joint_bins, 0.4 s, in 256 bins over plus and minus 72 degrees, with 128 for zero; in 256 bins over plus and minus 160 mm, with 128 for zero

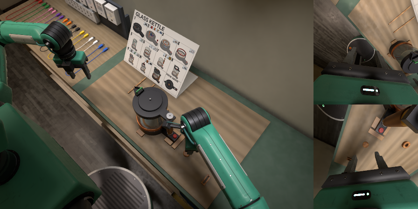R joints 81 56 -83 123 -95 92 119, 476 -239 148, 0 0 -100, 79 61 0, 56. L joints 96 66 -77 136 -75 101 -73, 385 270 273, 0 -1 -100, 59 -81 1, 59. Torso joints 622. Base. Camera 217 -350 916, 35 37 -86, 65 -75 -6

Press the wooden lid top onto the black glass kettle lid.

117 127 123 125 115 119 127 106 128 128 128 128 128 128 128 137 128 128 128 128
